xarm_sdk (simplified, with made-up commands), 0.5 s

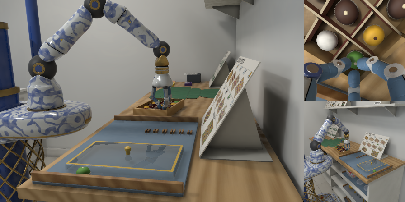R 540 157 50, 0 -1 -100, 100 -5 0, 11, tips 0 -14 146, 11 6 146, -12 7 146. Base. Camera 729 -1019 307, -20 96 -19, 98 19 -4
arm.set_servo_cartesian([539.7, 157.5, 49.8, 179.8, 0.3, 86.9])
arm.set_gripper_position(65)
arm.move_thumb(0.0, -14.0, 145.8)
arm.move_index(11.2, 6.5, 145.9)
arm.move_middle(-11.7, 6.7, 145.6)
base.move(0.0, 0.0, 0.0)

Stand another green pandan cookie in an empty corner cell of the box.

arm.set_servo_cartesian([541.1, 157.6, 47.6, 179.8, 0.3, 85.2])
arm.set_gripper_position(0)
arm.move_thumb(0.0, -10.4, 145.2)
arm.move_index(6.2, 3.4, 144.4)
arm.move_middle(-7.2, 3.9, 144.4)
base.move(0.0, 0.1, 0.0)
